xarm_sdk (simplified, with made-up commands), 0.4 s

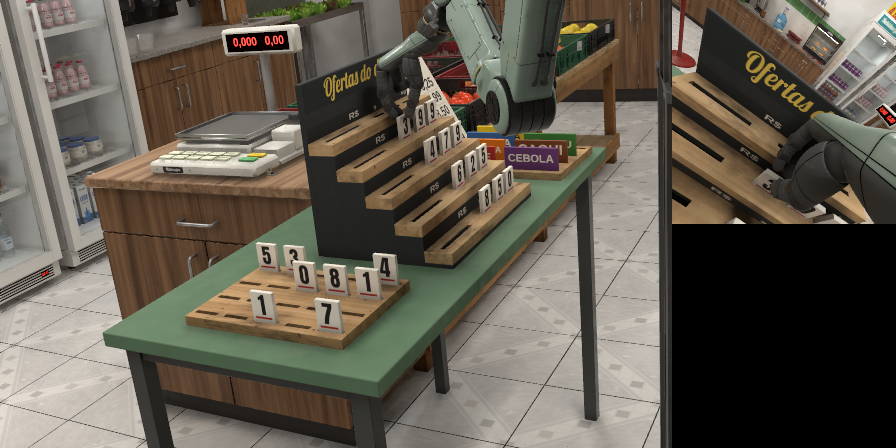R 418 -418 1020, 4 1 -100, 97 -26 3, 11, tips 19 41 149, 30 71 150, 8 71 150, -14 50 70. Base. Camera 19 1319 1391, 30 -90 -32, -95 -27 -13
arm.set_servo_cartesian([417.8, -417.5, 1020.5, 178.2, -1.1, 75.0])
arm.set_gripper_position(82)
arm.move_thumb(19.2, 40.5, 148.8)
arm.move_index(30.3, 70.7, 150.1)
arm.move_middle(8.0, 70.8, 149.7)
arm.move_ring(-13.6, 50.3, 70.0)
base.move(0.0, 0.0, 0.0)

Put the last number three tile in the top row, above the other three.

arm.set_servo_cartesian([416.8, -417.1, 1033.5, 178.2, -1.1, 75.0])
arm.set_gripper_position(81)
arm.move_thumb(19.0, 40.8, 148.8)
arm.move_index(30.3, 70.2, 150.1)
arm.move_middle(8.0, 71.5, 149.6)
arm.move_ring(-13.5, 48.7, 77.4)
base.move(0.0, 0.1, 0.0)
